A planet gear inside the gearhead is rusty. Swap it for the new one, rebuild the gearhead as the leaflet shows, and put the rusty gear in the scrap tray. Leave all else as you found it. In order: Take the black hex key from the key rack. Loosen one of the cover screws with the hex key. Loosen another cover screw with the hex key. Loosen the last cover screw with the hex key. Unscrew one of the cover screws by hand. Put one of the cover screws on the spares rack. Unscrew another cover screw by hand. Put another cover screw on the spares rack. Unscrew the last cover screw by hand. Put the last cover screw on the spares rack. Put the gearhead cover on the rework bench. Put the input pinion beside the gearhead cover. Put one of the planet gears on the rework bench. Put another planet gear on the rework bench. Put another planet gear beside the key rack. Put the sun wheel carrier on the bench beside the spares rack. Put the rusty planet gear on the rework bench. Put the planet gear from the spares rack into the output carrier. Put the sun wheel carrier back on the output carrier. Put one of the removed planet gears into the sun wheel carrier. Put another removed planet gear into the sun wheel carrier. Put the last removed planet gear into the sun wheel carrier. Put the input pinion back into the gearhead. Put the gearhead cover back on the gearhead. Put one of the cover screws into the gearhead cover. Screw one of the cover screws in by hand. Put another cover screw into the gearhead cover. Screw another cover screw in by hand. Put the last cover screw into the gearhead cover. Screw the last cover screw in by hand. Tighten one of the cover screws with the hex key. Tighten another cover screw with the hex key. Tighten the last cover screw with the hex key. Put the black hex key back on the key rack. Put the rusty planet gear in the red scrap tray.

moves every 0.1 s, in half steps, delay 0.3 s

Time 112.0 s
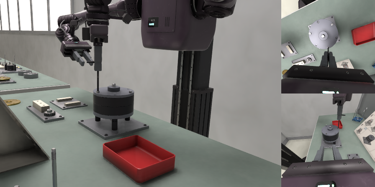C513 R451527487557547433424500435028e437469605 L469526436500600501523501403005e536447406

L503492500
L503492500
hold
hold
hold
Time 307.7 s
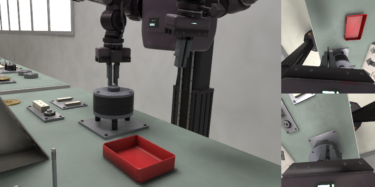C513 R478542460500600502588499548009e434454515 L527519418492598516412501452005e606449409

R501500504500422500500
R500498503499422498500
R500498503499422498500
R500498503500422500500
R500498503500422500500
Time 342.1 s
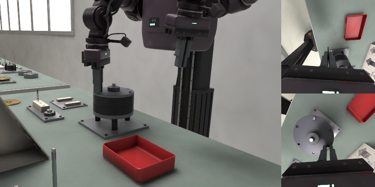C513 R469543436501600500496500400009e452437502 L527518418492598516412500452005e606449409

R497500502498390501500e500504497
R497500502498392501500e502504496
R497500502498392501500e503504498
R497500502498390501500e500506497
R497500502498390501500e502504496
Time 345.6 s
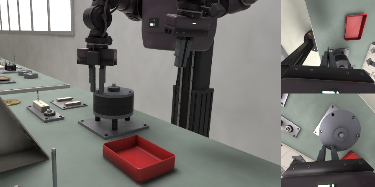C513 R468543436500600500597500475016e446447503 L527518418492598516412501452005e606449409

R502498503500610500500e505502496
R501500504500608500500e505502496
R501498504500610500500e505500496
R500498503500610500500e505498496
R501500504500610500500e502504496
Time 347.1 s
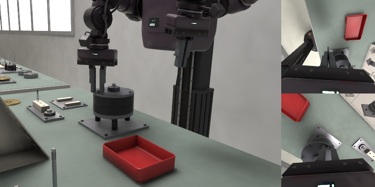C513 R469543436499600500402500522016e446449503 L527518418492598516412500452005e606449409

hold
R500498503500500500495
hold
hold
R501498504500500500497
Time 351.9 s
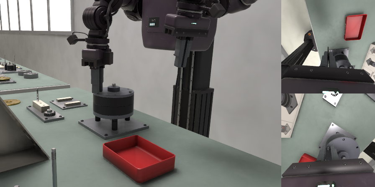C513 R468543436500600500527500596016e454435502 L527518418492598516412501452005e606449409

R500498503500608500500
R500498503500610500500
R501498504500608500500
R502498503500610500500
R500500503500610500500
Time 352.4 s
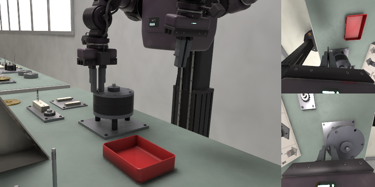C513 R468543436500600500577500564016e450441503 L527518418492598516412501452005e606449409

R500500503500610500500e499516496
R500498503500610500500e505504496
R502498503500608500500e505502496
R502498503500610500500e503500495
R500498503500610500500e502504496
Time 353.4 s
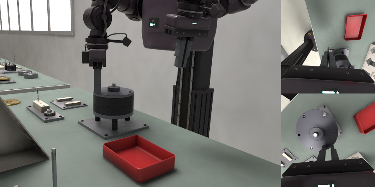C513 R468543436500600500506500400016e446449503 L527519418492598516412501452005e606449409

R500500503500610500500e502504496
R500496503500610500500e503500498
R501500504500610500500e503506498
R501498504500608500500e503504498
R500496503499598498500
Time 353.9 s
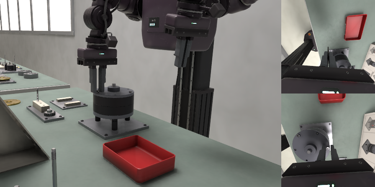C513 R469543436500600500423500436016e446449503 L527518418492598516412500452005e606449409

R500498503499560498500e499508498
R501500504500520500500
hold
R501500504500500500495
hold
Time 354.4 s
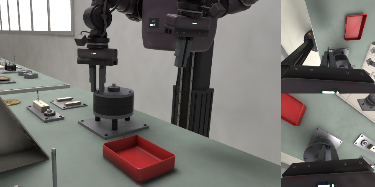C513 R469542436500600500404500526016e445450503 L527518418492598516412500452005e606449409

R500500503500500500495
R500498503500500500496
hold
R498498504500500500497
hold
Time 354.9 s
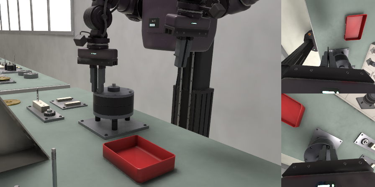C513 R469543436500600500405500530011e445450503 L527518418492598516412500452005e606449409

hold
R498498504500488500500
R500498503500448500500
R500498503498410501500
R498498504498394501500e516470495
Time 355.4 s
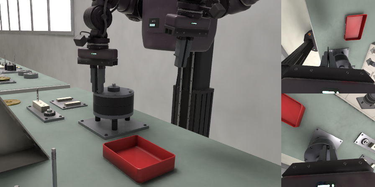C513 R469543436500600500404500529009e445450503 L527518418492598516412501452005e606449409

R498498504500390500500
R498498504501390502500
R498498504498390501500e525468493
R498498504498390501500
R497498502498390501500
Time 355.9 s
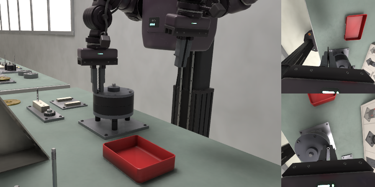C513 R469543436501600500417501445009e448444503 L527518418492598516412501452005e606449409

R497498502500390503500
R497498502500390503500e516488495
R497500502498390501500e506498495
R497500502500390500500e503502498
R497500502498390501500e503504498
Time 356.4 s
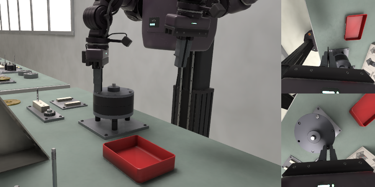C513 R469543436500600500507500400009e454436502 L527518418492598516412500452005e606449409

R497500502498390501500e503502498
R497500502498392501500e502504496
R498500501498392501500e503504495
R498500501498390501500e503504495
R498500501498390501500e502504496
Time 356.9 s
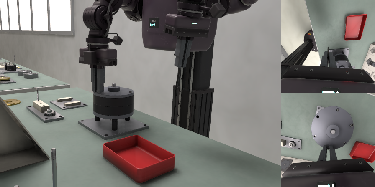C513 R469542436501600500590499456009e454435502 L527518418492598516412500452005e606449409

R498500501498390501500e499506496
R498500501500390500500e502504496
R498500501500390500500e505502496
R498500501498398501500e502504496
R500500503498424501500
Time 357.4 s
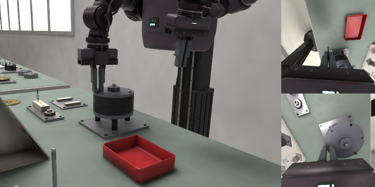C513 R469542436500600500589500546009e454435502 L527518418492598516412501452005e606449409

R500500503498454501500
R500500503500478500500
R500500503500494500500
hold
hold
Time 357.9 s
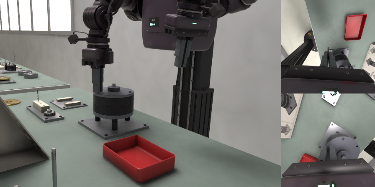C513 R469542436500600500529500596009e455434502 L527518418492598516412501452005e606449409

R500500503500500500507
hold
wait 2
R500498503498504501500
R501498504498518501500
R501496504500538500500
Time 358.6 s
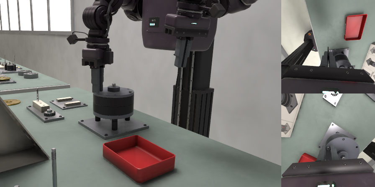C513 R469543436500600500526500597016e455434502 L527518418492598516412501452005e606449409

R502498503500570500500
R501498502500596500500
R500500503500608500500
R500498503500610500500
R501498504500610500500
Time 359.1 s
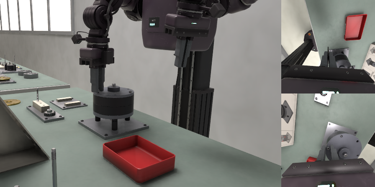C513 R469542436500600500554500584016e453436502 L527518418492598516412500452005e606449409

R500498503500610500500
R500500503500608500500
R501500504500608500500e492526499
R501498504498610501500e497512500
R501498502498610501500e503502498
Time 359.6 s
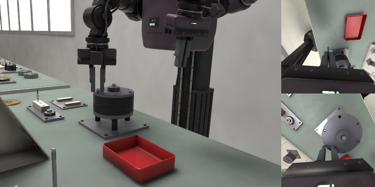C513 R468542436500600500600500496016e447445503 L527518418492598516412501452005e606449409

R501498502500610500500e502504496
R500498503500610500500e503502495
R500500503500610500500e503502498
R501500504500608500500e503504498
R501498504500610500500e503502498
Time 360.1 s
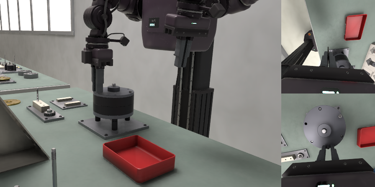C513 R468542436500600500546500411016e446449503 L527518418492598516412500452005e606449409

R500498503500610500500e503498498
R500498503500610500500e503500498
R500498503500610500500e503500498
R501498504500610500500e500504497
R501498504500610500500e502502496
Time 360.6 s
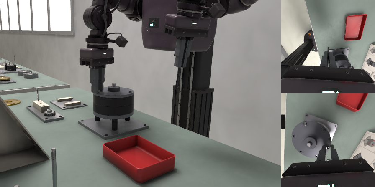C513 R468543436500600500447500415016e446449503 L527518418492598516412501452005e606449409

R500500503499610498500e503504498
R501500504499598498500e503502498
R501498504500558500500
R500496503500520500500
hold
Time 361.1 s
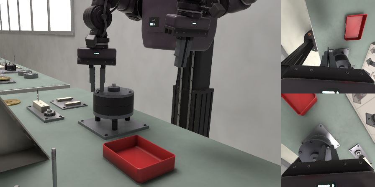C513 R469543436500600500400500504016e446449503 L527519418492598516412501452005e606449409

R500500503500500500495
hold
R501498504500500500495
R501498504500500500504
R500498503498500501504
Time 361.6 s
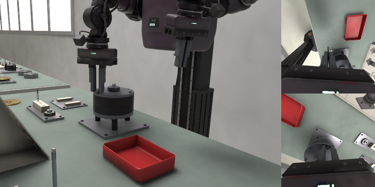C513 R469542436500600500405500530016e446449503 L527518418492598516412501452005e606449409

R498498504498500501504
R498498504500488500500
R498498504500448500500
R498498504500410500500e516474495
R498498504498392501500
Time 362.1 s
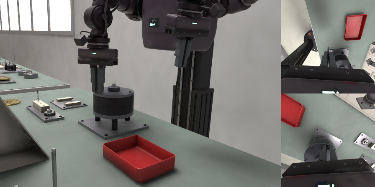C513 R469542436500600499405500530009e445449503 L527518418492598516412500452005e606449409

R498498504500388503500
R498498504500388503500e527468492
R498498504501390502500
R498498504500390500500
R497500502498388501500
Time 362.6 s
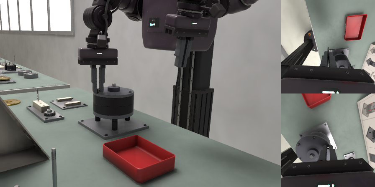C513 R469542436500600499411500454009e448443503 L527518418492598516412501452005e606449409

R497500502498388501500
R497500502498390501500e511494494
R497500502500388503500e502504496
R497500502498388501500e503502498
R497500502498390501500e505500496
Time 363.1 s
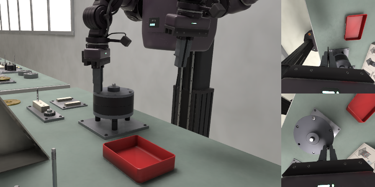C513 R469542436501600500495500400009e454435502 L527518418492598516412500452005e606449409

R497500502498390501500e502502496
R497500502498388501500e502506496
R498500501500390500500e502506496
R498500501500390500500e503502495
R498500501498388501500e502502496
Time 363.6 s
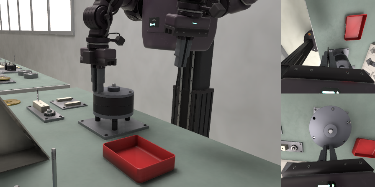C513 R469542436500600500584500446009e454435502 L527518418492598516412500452005e606449409

R498500501498388501500e503504498
R498500501498390501500e503504498
R498500501498390501500e502502496
R498500501500396500500e505500496
R498500501500422500500e505502496
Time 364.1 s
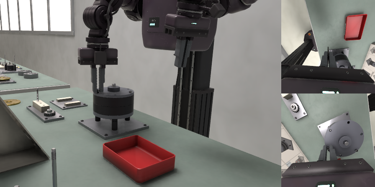C513 R469542436500600500589500546009e454435502 L527519418492598516412501452005e606449409

R500500503498452501500e499506498
R500500503498478501500
hold
hold
R500500503500500500514
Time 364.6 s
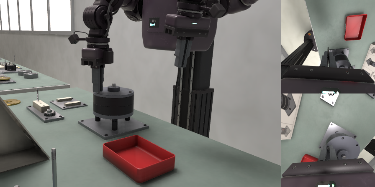C513 R469542436500600500529500596009e454435502 L527519418492598516412501452005e606449409

R500500503500500500507
hold
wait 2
R500500503
hold
hold
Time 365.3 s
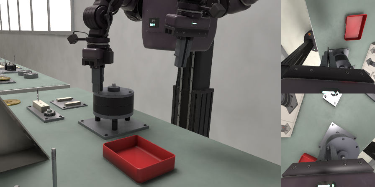C513 R469542436500600500527500596021e454435502 L527518418492598516412501452005e606449409

R501498504500504500500
R501498504500516500500
R500498503500536500500
R501498502500570500500
R501498502500598500500
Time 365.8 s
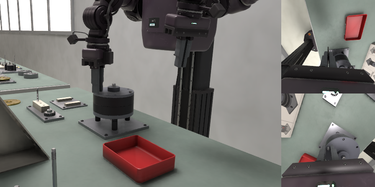C513 R469543436500600500528500596016e454435502 L527518418492598516412501452005e606449409

R500498503500608500500
R501498504498610501500
R499498506498610501500
R500498503499610498500
R500498503500610500500
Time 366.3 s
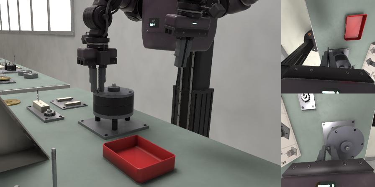C513 R469542436500600500583500556016e450441503 L527518418492598516412501452005e606449409

R500500503500610500500e499516496
R501500502500608500500e502506496
R501498502500610500500e503502495
R501498504500610500500e502502496
R501500504500608500500e503502498
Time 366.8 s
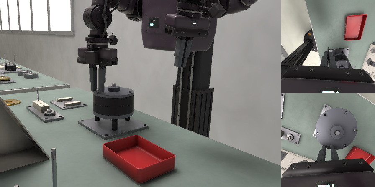C513 R468542436500600500590500455016e446449503 L527519418492598516412501452005e606449409

R501498504500610500500e505498496
R500498503500610500500e505500496
R501498502500610500500e505502496
R501500504500610500500e505502496
R500498503500610500500e500504497
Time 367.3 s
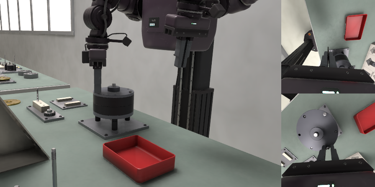C513 R468542436500600500507500400016e446448503 L527519418492598516412501452005e606449409

R500498503500610500500e502504496
R500498503500610500500e505498496
R501500504500610500500e503502498
R501498504500610500500e503500498
R501498504499598498500
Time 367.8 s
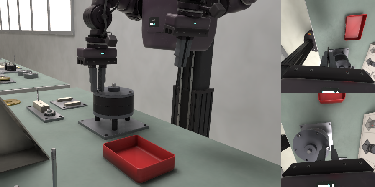C513 R468542436500600500417500445016e446449503 L527518418492598516412500452005e606449409

R501498504499558498500
R499500506500520500500
hold
R501498502500500500495
hold
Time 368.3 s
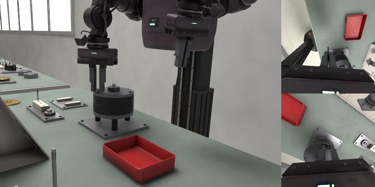C513 R469542436500600500404500527016e445450503 L527518418492598516412500452005e606449409

R500498503500498500495
R501498504500498500496
hold
R498498504500500500497
hold
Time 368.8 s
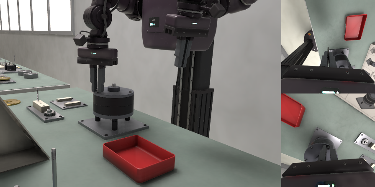C513 R469542436500600500405500530011e445450503 L527519418492598516412501452005e606449409

hold
R498498504498490501500e507492497
R498498504498450501500
R500500503500410500500
R500500503500392500500e519470492
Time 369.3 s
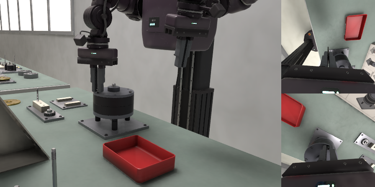C513 R469542436500600500404500529009e445450503 L527519418492598516412501452005e606449409

R498498504500390500500
R498498504500390503500
R498498504500390503500
R498498504498390501500e528468493
R498498504500390500500
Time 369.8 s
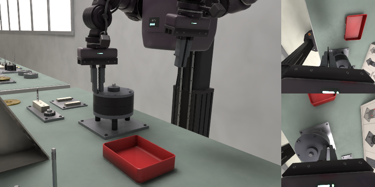C513 R469542436501600500411501454009e448443503 L527518418492598516412501452005e606449409

R498498504500390500500e521480494
R497500502498390501500e512492496
R497500502498390501500e509498495
R497498502498390501500e505502496
R498498501498392501500e502506496
